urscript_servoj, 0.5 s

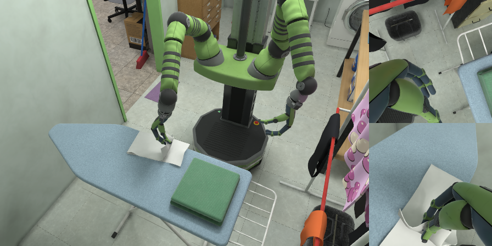R joints -18 56 -11 73 -31 51 113, 770 -101 957, 9 43 -90, 19 -89 -41, 0, tips 14 32 146, 24 46 145, 6 46 145. L joints -38 31 -70 113 43 48 46, 578 311 1062, 27 -77 -57, 0 -60 80, 54, tips 15 -6 146, 23 -75 144, 6 -75 144. Torso joints 526. Camera 1446 379 1969, -59 -33 -73, -44 89 -5
servoj([-0.3223, 0.9703, -0.1962, 1.2737, -0.5391, 0.8927, 1.9725]) # right
rq_move(255) # right
set_thumb([0.014, 0.032, 0.146]) # right
set_index([0.024, 0.046, 0.145]) # right
set_middle([0.006, 0.046, 0.145]) # right
servoj([-0.6591, 0.5479, -1.2141, 1.9722, 0.7441, 0.8427, 0.8103]) # left
rq_move(138) # left
set_thumb([0.015, -0.006, 0.146]) # left
set_index([0.023, -0.075, 0.144]) # left
set_middle([0.006, -0.075, 0.144]) # left
set_torso([0.526])

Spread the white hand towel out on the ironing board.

servoj([-0.3721, 1.0565, -0.2322, 1.2603, -0.5555, 0.8613, 2.0553]) # right
set_thumb([0.016, 0.045, 0.145]) # right
set_index([0.021, 0.036, 0.140]) # right
set_middle([0.006, 0.041, 0.142]) # right
servoj([-0.5974, 0.5577, -1.2059, 1.9902, 0.8400, 0.9412, 0.9911]) # left
rq_move(139) # left
set_thumb([0.015, -0.007, 0.146]) # left
